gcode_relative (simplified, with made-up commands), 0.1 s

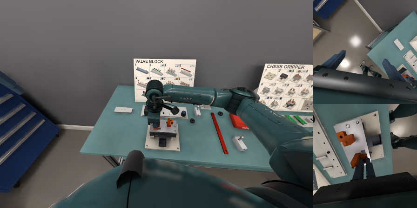R 400 -60 960, 0 0 -100, -96 28 0, 9. L 403 400 1210, 24 8 -97, 34 -94 0, 110. Base. Head -10 45. Camera 109 -14 1396, 70 -12 -71, -17 -98 0

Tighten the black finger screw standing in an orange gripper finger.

T1 G91 G1 X0.0 Y0.0 Z0.0 A0.0 B0.0 C7.5 S23.7
